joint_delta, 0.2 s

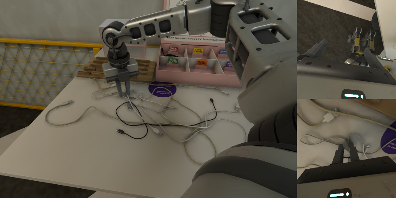R joints 108 45 -117 91 -78 76 57, 488 -252 20, 0 0 -100, -28 -96 0, 18. L joints 19 147 14 91 152 -115 14, 234 330 412, 0 0 -100, 0 -100 0, 110. Torso joints 234. Base. Head -40 42. Camera 104 -54 363, 57 -48 -67, -64 -77 0

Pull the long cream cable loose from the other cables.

R501501500501499500498500 B500500500
